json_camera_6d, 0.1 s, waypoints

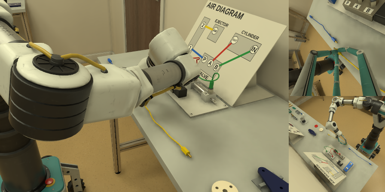R -31 -17 887, -31 35 88, 37 90 -23, 2, tips 0 -2 196, 10 4 198, -9 4 198. Base. Camera 494, 0 -85 -52
{"arm": {"position": [-0.031, -0.017, 0.887], "rotation": [0.876, -0.253, 0.412, 0.368, 0.901, -0.230], "gripper": 0.002, "thumb": [0.000, -0.002, 0.196], "index": [0.010, 0.004, 0.198], "middle": [-0.009, 0.004, 0.198]}, "base": [0.000, 0.000, 0.000]}

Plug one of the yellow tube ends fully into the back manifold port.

{"arm": {"position": [-0.033, -0.041, 0.900], "rotation": [0.874, -0.260, 0.410, 0.375, 0.898, -0.231], "gripper": 0.000, "thumb": [0.000, 0.004, 0.194], "index": [-0.004, -0.003, 0.192], "middle": [0.005, -0.003, 0.192]}, "base": [0.000, 0.000, 0.000]}
